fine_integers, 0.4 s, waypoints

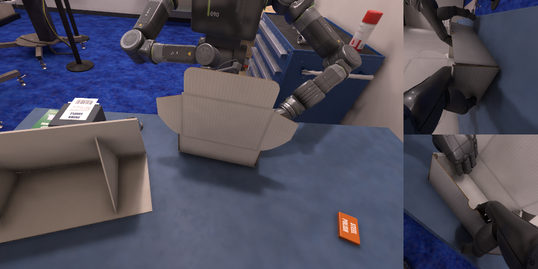R 433 47 19, -4 -1 -100, 93 37 -4, 59, tips 15 11 124, 21 86 126, 4 84 125, -13 84 122, -27 85 109. L 526 211 29, 65 -5 -76, -2 100 -9, 5, tips 14 -38 123, 21 -58 124, 4 -58 124, -13 -60 121, -29 -60 110. Base. Camera 1017 109 503, -72 -11 -69, -23 97 8
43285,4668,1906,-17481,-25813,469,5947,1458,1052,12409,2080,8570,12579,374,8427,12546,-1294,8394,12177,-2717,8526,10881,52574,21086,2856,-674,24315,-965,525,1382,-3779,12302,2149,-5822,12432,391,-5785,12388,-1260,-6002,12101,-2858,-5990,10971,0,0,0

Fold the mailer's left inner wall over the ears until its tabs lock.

43087,4393,911,-17407,-25640,923,5794,1467,1083,12391,2059,8126,12496,374,8477,12701,-1296,8457,12172,-2723,8600,10923,52480,21227,1017,-736,24400,-906,56,1598,-4764,12016,2064,-5521,12329,388,-5478,12382,-1244,-5849,12063,-2766,-5687,10870,4,2,-3
